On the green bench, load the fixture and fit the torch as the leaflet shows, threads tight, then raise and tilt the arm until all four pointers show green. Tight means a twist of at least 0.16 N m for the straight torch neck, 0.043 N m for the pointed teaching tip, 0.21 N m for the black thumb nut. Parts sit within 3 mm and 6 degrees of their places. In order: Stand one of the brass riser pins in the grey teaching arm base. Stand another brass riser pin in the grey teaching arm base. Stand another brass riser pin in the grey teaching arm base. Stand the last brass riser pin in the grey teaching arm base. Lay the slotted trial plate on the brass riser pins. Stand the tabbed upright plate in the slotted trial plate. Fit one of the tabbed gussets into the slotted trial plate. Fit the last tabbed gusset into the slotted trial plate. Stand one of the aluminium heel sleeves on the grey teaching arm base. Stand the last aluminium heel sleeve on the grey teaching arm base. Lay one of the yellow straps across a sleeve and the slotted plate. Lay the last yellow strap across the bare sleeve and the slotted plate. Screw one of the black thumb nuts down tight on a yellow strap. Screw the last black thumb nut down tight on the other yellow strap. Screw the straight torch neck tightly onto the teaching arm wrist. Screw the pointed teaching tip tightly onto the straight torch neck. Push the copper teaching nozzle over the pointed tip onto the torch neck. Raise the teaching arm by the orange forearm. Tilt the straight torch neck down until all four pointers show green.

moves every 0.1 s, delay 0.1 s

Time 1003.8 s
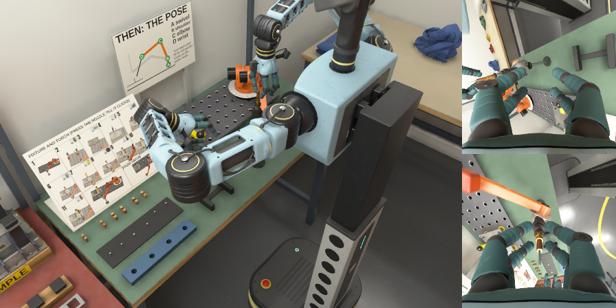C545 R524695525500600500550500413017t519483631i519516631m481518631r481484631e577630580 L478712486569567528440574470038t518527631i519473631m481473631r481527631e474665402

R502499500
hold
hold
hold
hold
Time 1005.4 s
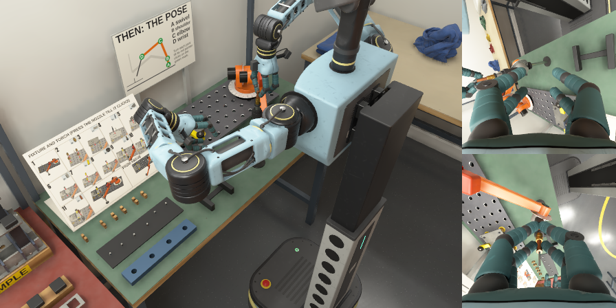C545 R525695525500600500546500411000t519494631i519507631m481511632r481490631e577630580 L478712486569567528440574470038t518527631i519473631m481473631r481527631e474665402

R503500496500524500500t500514492i500478486
R502499496500525500500m500480488r500518490
R502500496500525500500
R502500496500525500500
R501500496500525500500m500479487r500519489
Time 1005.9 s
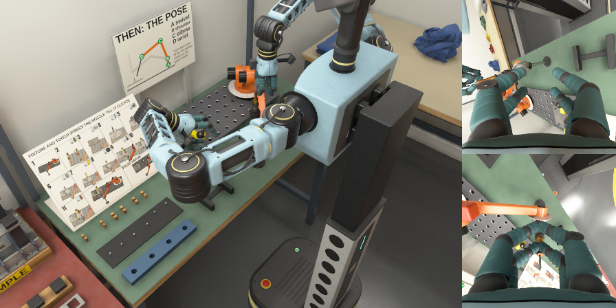C545 R526696524500600500512500401000t519495630i519505630m481504630r481495629e578627578 L478712486569567528440574470038t518527631i519473631m481473631r481527631e474665402

R501500496500525500500
R500500496500524500500
R501500498500517500500
hold
hold
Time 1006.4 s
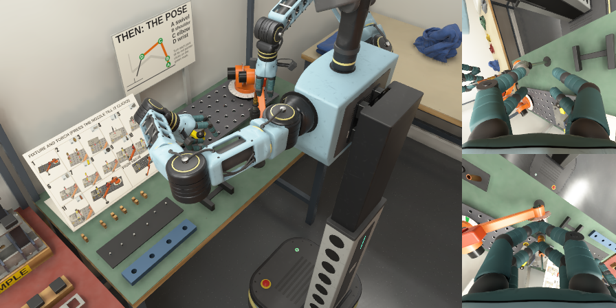C545 R526696522500600500478500402000t519495630i519505630m481505630r481494629e577624575 L478712486569567528440574470038t518527631i519473631m481473631r481527631e474665402

hold
hold
Rt500512494i500481489m500481489r500517491
R501499501500498500500t500503498i500493495m500493495r500506496
R501499501500495500500t500492501i500507500m500507500r500493501
R501500502500490500500t500488501i500512501m500512501r500489502
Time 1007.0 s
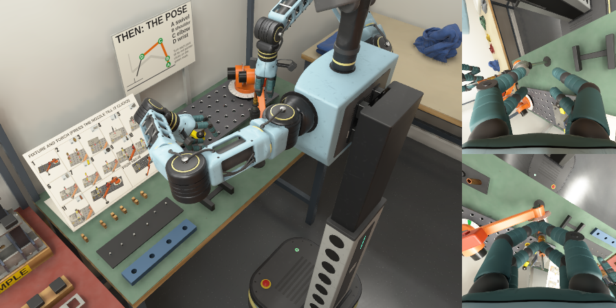C545 R526695522500600500476500403000t519494630i519506630m481505630r481494629e578624575 L478712486569567528440574470038t518527631i519473631m481473631r481527631e474665402

R501500505500474500500
R501499507500458500500t500494501m500510502
R500499508500446500500e500515512
R500499509500444501500m500502500e499516511
R500500506500459500500r500499500e499511508
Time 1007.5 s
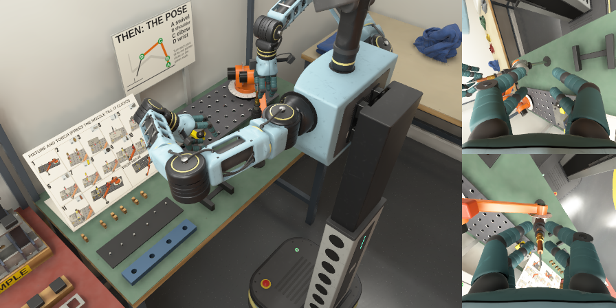C545 R525695524500600500526500403018t519483631i519517631m481517631r481484631e577627579 L478712486569567528440574470038t518527631i519473631m481473631r481527631e474665402

R501500503500478500500
hold
hold
hold
hold
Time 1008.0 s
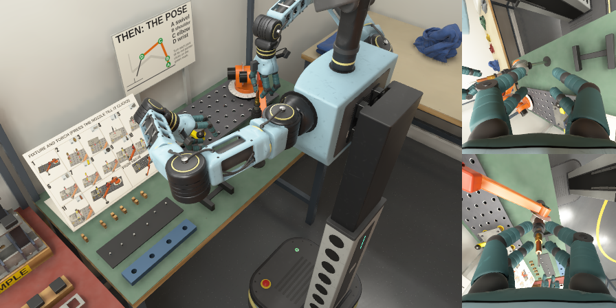C545 R525695525500600500551500414018t519483631i519517631m481517631r481483631e577630580 L478712486569567528440574470038t518527631i519473631m481473631r481527631e474665402

hold
R501499500t500505500i500496500m500495500r500505500
R499499499500501501500
Rt500505500i500496500
R500500499t500505500i500496500m500495500r500505500
R501500499500501500500t500505500i500496500m500495500r500505500
Rt500505500i500496500r500501500
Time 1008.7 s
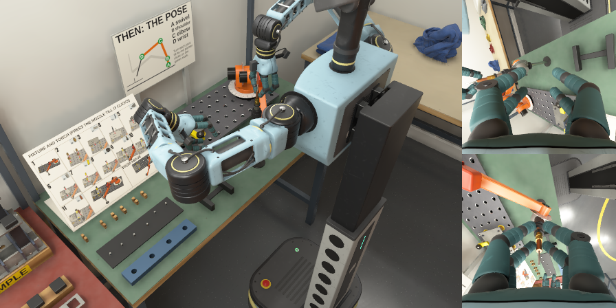C545 R524695525500600500550500414008t519489631i519513631m481513631r481488631e577630580 L478712486569567528440574470038t518527631i519473631m481473631r481527631e474665402

R502500500500502500500t500505500i500496500m500501500r500499500
R502500499500504500500t500504500i500496501
R502500499500510500500i500496501
R503500497500517500500i500497500m500498500r500502500
R503500497500522500500t500505497i500493496m500491497r500509497
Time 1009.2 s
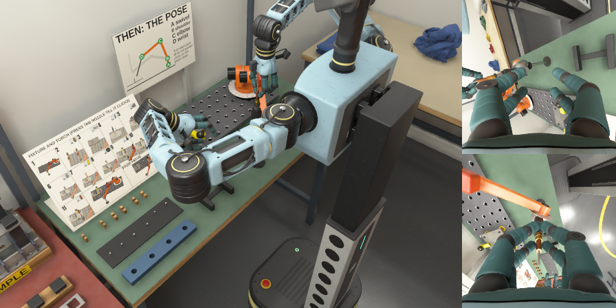C545 R524695525500600500546500411000t519494632i519509632m481513631r481487632e577630580 L478712486569567528440574470038t518527631i519473631m481473631r481527631e474665402

R504500496500525500500t500511494i500485491m500483492r500517492
R503500496500525500500t500516491i500477486m500476487r500524487
R502500496500526500500t500516491i500477486m500475486r500525486
R502499496500525500500i500477486
R501499496500525500500
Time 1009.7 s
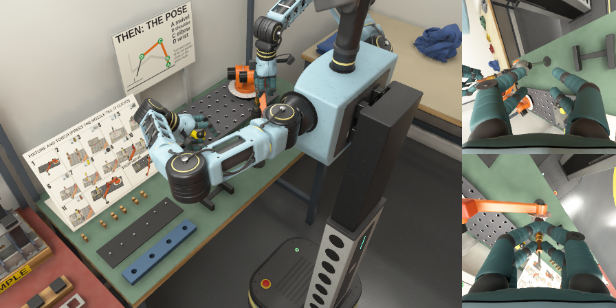C545 R525696523500600500513500401000t519496630i519507631m481510631r481491630e577627578 L478712486569567528440574470038t518527631i519473631m481473631r481527631e474665402

R501499496500525501500r500523487
R501499497499524501500
R501499498500517501500
R501499500500509500500
Rr500517490
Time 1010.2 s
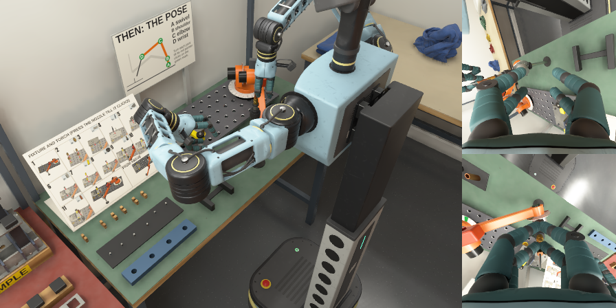C545 R525696521500600500478500402000t519497630i519507630m481506629r481497628e577624575 L478712486569567528440574470038t518527631i519473631m481473631r481527631e474665402

Rr500517490
R501500500
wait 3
Rt500513493i500480488m500482490r500515491
Rt500502497i500492495m500493496r500504497
Rt500490501i500506500m500507501r500491502
Rt500486501i500511501m500512502r500486503
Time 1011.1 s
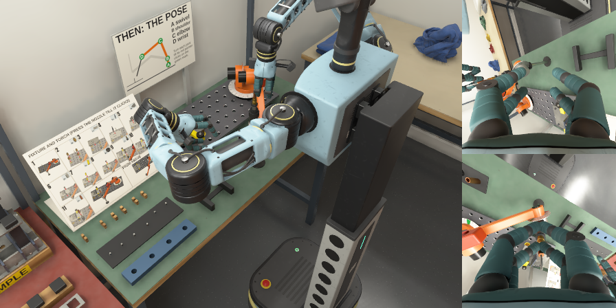C545 R525696521500600500475500403000t519495630i519507630m481507629r481495629e577623575 L478712486569567528440574470038t518527631i519473631m481473631r481527631e474665402

hold
Rm500509501
Rm500504500
Rm500501500r500499500
hold
hold
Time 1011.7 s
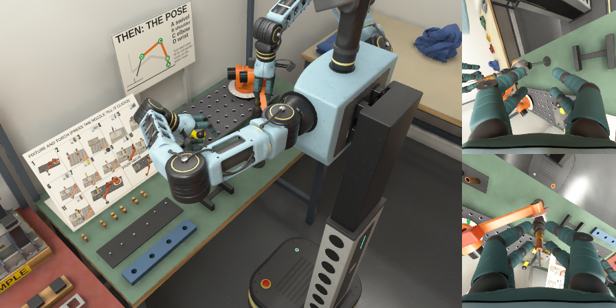C545 R525696521500600500475500403019t519482631i519517631m481518631r481482631e577623575 L478712486569567528440574470038t518527631i519473631m481473631r481527631e474665402

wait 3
R503500503500481500500
R504500506500462500500
R503500508500447500500
R501500509500442500500
R499500509500441500500
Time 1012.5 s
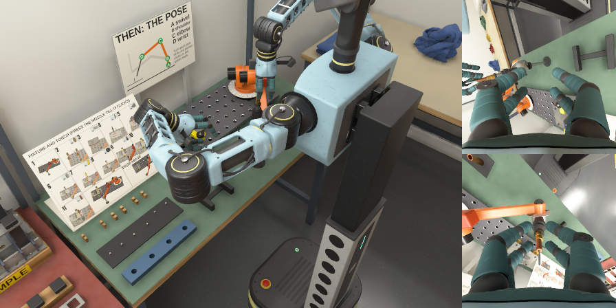C545 R525696523500600500509500400019t519482631i519518631m481518631r481482631e577627578 L478712486569567528440574470038t518527631i519473631m481473631r481527631e474665402

R497500508500441501500
R496500507500441500500
R495500506500444500500e495514505
R496499504500460500500
hold
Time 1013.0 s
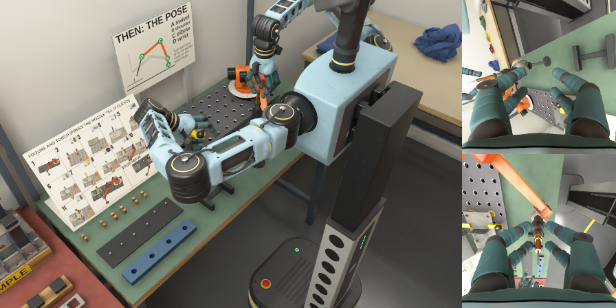C545 R523696526500600500582500443019t519482631i519518631m481518631r481482631e575635582 L478712486569567528440574470038t518527631i519473631m481473631r481527631e474665402

hold
R502500500
hold
hold
hold
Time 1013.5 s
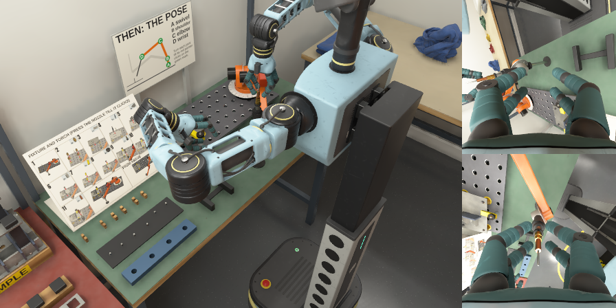C545 R522696527500600500591500459019t519482631i519518631m481518631r481482631e575635582 L478712486569567528440574470038t518527631i519473631m481473631r481527631e474665402

Rt500505500i500495500m500495500r500505500
hold
Rt500505500i500494500r500505500
R501500500t500505500i500494500m500495500r500506500
Rt500505500i500494500m500495500r500506500
Rt500505500i500494500m500495500r500500499
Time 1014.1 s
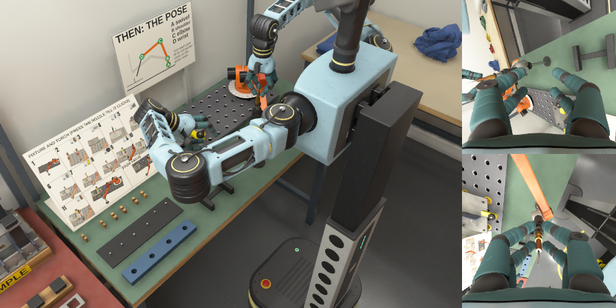C545 R522696527500600500591500458006t519489631i519511631m481512631r481487632e575635582 L478712486569567528440574470038t518527631i519473631m481473631r481527631e474665402

R502500500t500505500i500494500m500500499r500499499
Rt500502500i500499500m500498500r500504499
Rt500503498i500495497m500493497r500510497
Rt500505496i500490494m500488495r500515495
Rt500507496i500488493m500486494r500516493
hold
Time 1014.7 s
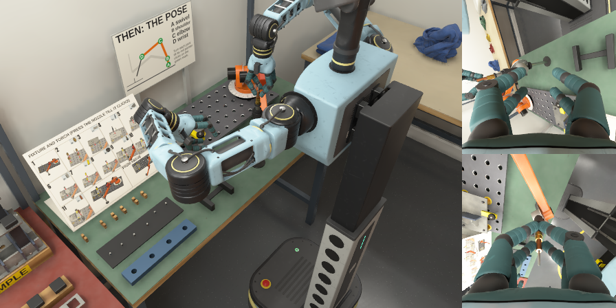C545 R522696527500600500591500458000t519493630i519505630m481511631r481489631e575635582 L478712486569567528440574470038t518527631i519473631m481473631r481527631e474665402

Ri500490495
hold
Rt500510495i500484491m500481490r500521490
Rt500512494i500481490m500478489r500523488
Ri500481489m500478488r500524487
R502500500500501501500
R503500499500502501500
R503499499500504500500
R503499499500506500500
R503499499500507500500
R503500499500508500500
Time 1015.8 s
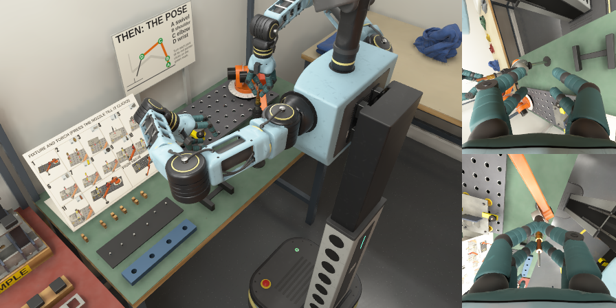C545 R522696527500600500589500455000t519494630i519504630m481510631r481490631e575635582 L478712486569567528440574470038t518527631i519473631m481473631r481527631e474665402

R503500499500509500500
R503499499500509500500
R503499499500509500500
R503499499500509500500
R503500499500509500500
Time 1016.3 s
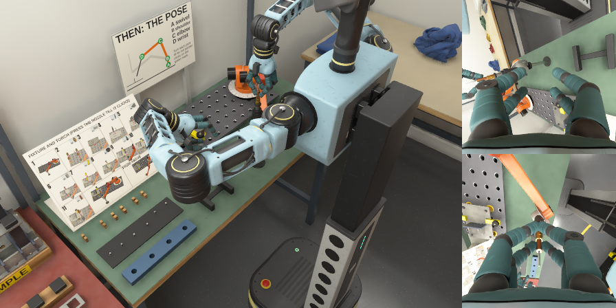C545 R523696526500600500583500444000t519494630i519504630m481510631r481490631e576634582 L478712486569567528440574470038t518527631i519473631m481473631r481527631e474665402

R503500499500509500500
R503499499500509500500
R503499499500509500500
R503499499500509500500
R503500499500508501500
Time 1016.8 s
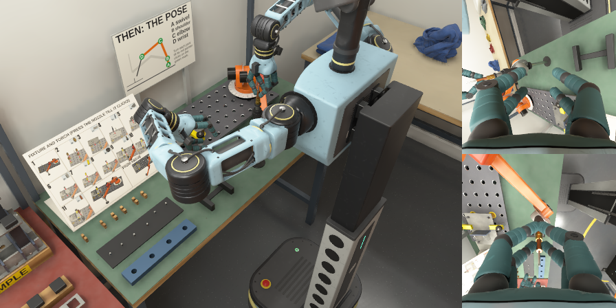C545 R523696526500600500575500433000t519494630i519504630m481510631r481490631e576633581 L478712486569567528440574470038t518527631i519473631m481473631r481527631e474665402

R503500499500506501500
R503500500500504500500
R502499500500503500500
R502499500500503500500
R502499500500503500500
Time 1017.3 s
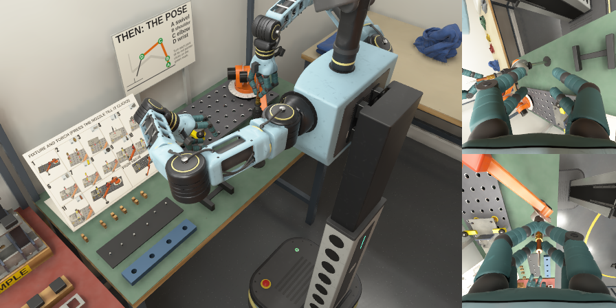C545 R524696526500600500569500427000t519494630i519504630m481510631r481490631e576632581 L478712486569567528440574470038t518527631i519473631m481473631r481527631e474665402

R502500500500499500500
hold
hold
hold
hold
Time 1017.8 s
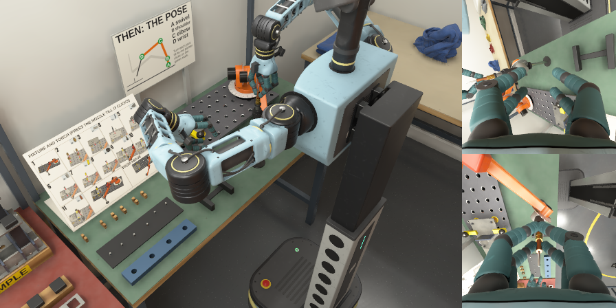C545 R524696526500600500569500427000t519494630i519504630m481510631r481490631e576632581 L478712486569567528440574470038t518527631i519473631m481473631r481527631e474665402

Ri500483490m500479489r500522488
Rt500504498i500491495m500487494r500514493
Rt500494500i500505499m500500498r500501498
R502499500500501500500t500489501i500512501m500507500r500493499
Ri500512502m500508501r500493500
R502499500500500500500m500508501r500493500
Rt500497501i500505501m500504501r500497501
Rm500501500
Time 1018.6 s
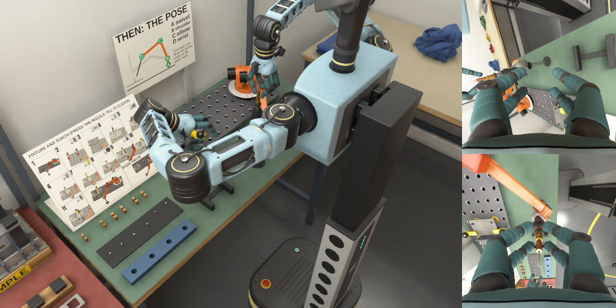C545 R524696526500600500568500427015t519484631i519515631m481517631r481483631e576632581 L478712486569567528440574470038t518527631i519473631m481473631r481527631e474665402

Rm500499500
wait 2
R502485500t500492500i500508500m500508500r500492500
R504472503500499500500m500508500
R513470515500492500500
R525480529500484500500
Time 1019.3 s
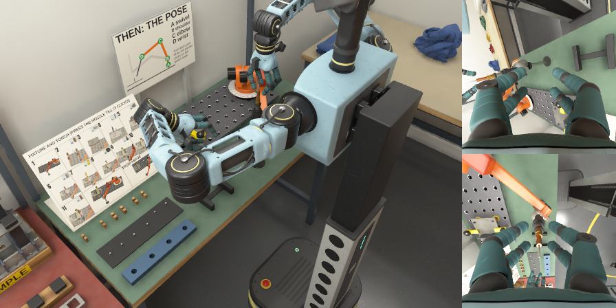C545 R524690526500600500569500428031t519476631i519523631m481524631r481476631e577631581 L478712486569567528440574470038t518527631i519473631m481473631r481527631e474665402

R536497542500478500500
R542510550500474500500
R544519553500473500500
R544524552501472499500
R543529549501473499500
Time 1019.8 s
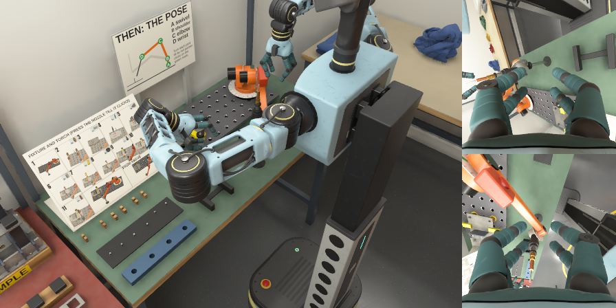C545 R539691545499600499589501455035t519474631i519525631m481526631r481474631e596638592 L478712486569567528440574470038t518527631i519473631m481473631r481527631e474665402

R541535547501474499500e562533510
R538541544501476499500
R535547541501478499500
R532553536501480499500
R529557532501482500500
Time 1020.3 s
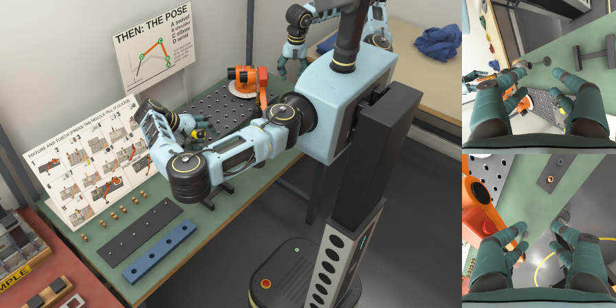C545 R554707564499600499599501489035t519474631i519525631m481526631r481474631e622652597 L478712486569567528440574470038t518527631i519473631m481473631r481527631e474666402

R525561528501484500500
R523563524501486500500
R521565522501488500500
R519564521501489500500
R516560517501491500500
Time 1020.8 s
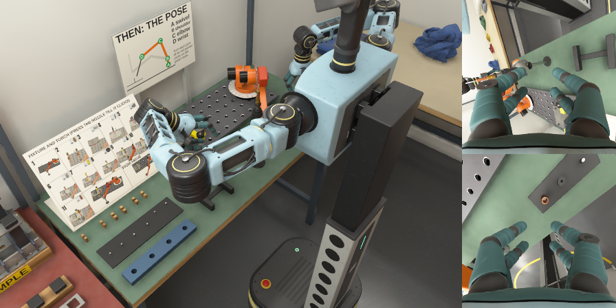C545 R564734576500600499599500510035t519474631i519525631m481526631r481474631e637664593 L478712486569567528440574470038t518527631i519473631m481473631r481527631e474666402

R512555512501493500500e499508501
R508546506
R504535502
R502521500501499501500
R501510499
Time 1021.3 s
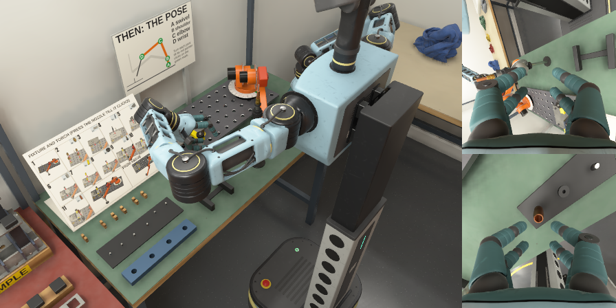C545 R567754580500600499598500518035t519474631i519525631m481526631r481474631e637668593 L478712486569567528440574470038t518527631i519473631m481473631r481527631e474666402

hold
hold
hold
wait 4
R500500499
hold
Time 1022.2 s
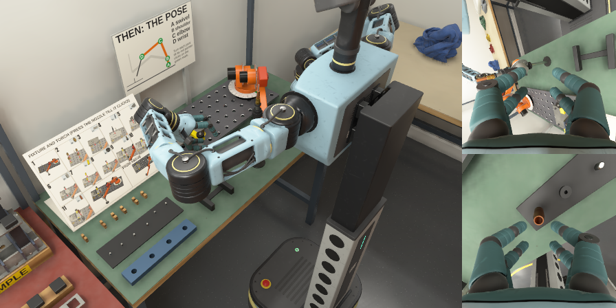C545 R567756580500600500598500518035t519474631i519525631m481526631r481474631e636669593 L478712486569567528440574470038t518527631i519473631m481473631r481527631e474666402

hold
hold
R501510499
R501520499
R501527499
R501526500
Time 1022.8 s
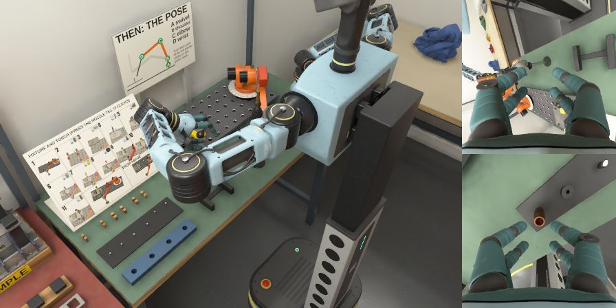C545 R567759579500600500598500518035t519474631i519525631m481526631r481474631e635670594 L478712486569567528440574470038t518527631i519473631m481473631r481527631e474666402

R501517500
hold
hold
hold
R501500499
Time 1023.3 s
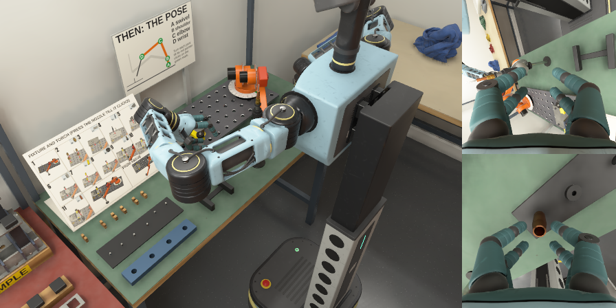C545 R567766580500600500598500518035t519474631i519525631m481526631r481474631e632672595 L478712486569567528440574470038t518527631i519473631m481473631r481527631e474666402

hold
hold
Rt500512500i500488500m500488500r500513500
hold
R502500499t500505499i500496499m500496499r500504499
Rt500507497i500488496m500488496r500511496
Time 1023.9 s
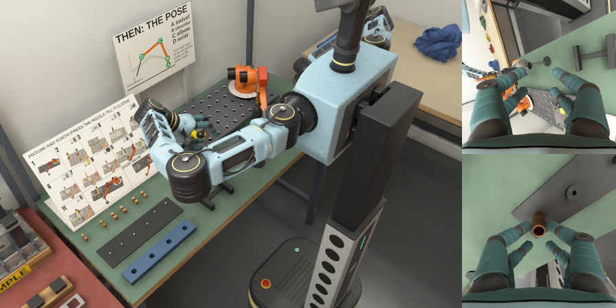C545 R567766579500600500598500518019t519483632i519518632m481517631r481484632e632672595 L478712486569567528440574470038t518527631i519473631m481473631r481527631e474666402

Rt500514493i500477489m500479490r500520490
Rt500521490i500467482m500469483r500531483
R501499500t500523488i500465479m500473482r500528482
Rt500524488i500464478m500476484r500524484
hold
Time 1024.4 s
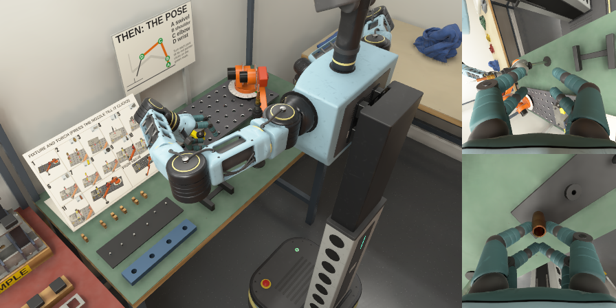C545 R567766579500600500598500518014t519485629i519516630m481505626r481495626e632672595 L478712486569567528440574470038t518527631i519473631m481473631r481527631e474666402

Rt500523489
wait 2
R501483499
R500466497501499500500
R494449490501495500500
R488440482500491500500
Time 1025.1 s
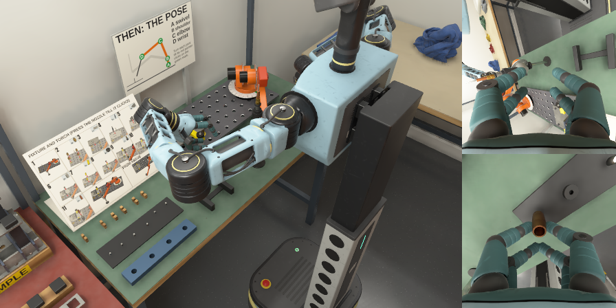C545 R567761579500600500598501518014t519485629i519516630m481505626r481495626e634671594 L478712486569567528440574470038t518527631i519473631m481473631r481527631e474666402

R483435475500488499500m500477485
R480433472500486499500e481480507 Le499500502
R479434470500485499500e475477509
R479434470499484499500e469474508
R479435469499484499500t500522490m500478485r500523485
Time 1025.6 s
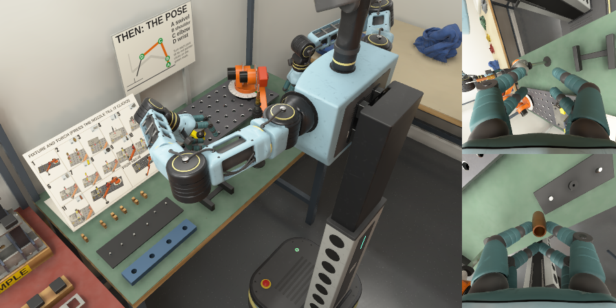C545 R560735570499600501594500534014t519485629i519516630m481505626r481495626e631664596 L478712486569567528440574470038t518527631i519473631m481473631r481527631e474666402

R479435468499484500500
R478436467500483500500
R476437465500482500500
R474438463499481499500t500521490i500466479m500479486r500522486
R473440461499481499500e450464491
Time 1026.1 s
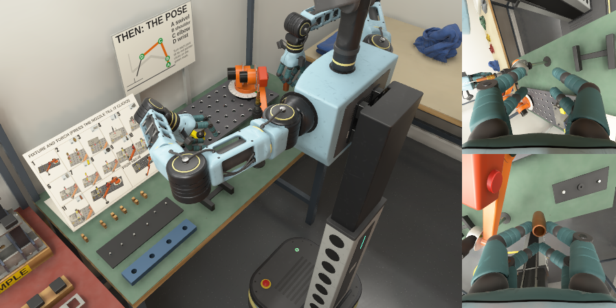C545 R551707557499600501583500555014t519485630i519515630m481505626r481495627e616652597 L478712486569567528440574470038t518527631i519473631m481473631r481527631e474666402

R472443458499479500500e448464485
R470447456499478500500t499520491i500467480m500480487r500521487e447466480
R467451452499476500500
R466455450499475500500
R465459448499475500500
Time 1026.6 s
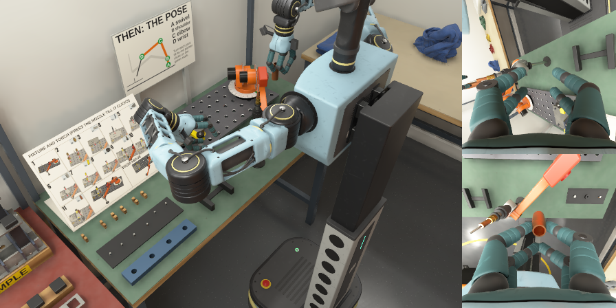C545 R538684540500600501563499578014t518485630i519515630m481505626r481495627e593637591 L478712486569567528440574470038t518527631i519473631m481473631r481527631e474666402

R467465451499476501500
R474480461499481501500
R484495474499486501500
R493502487
R498502495
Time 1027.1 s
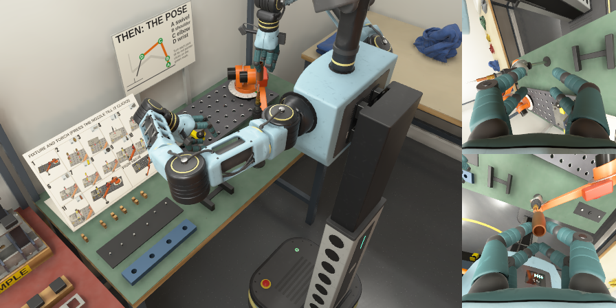C545 R525672522501600501536499593014t518485630i519515630m481505626r481495627e574631578 L478712486569567528440574470038t518527631i519473631m481473631r481527631e474666402

hold
hold
hold
hold
hold
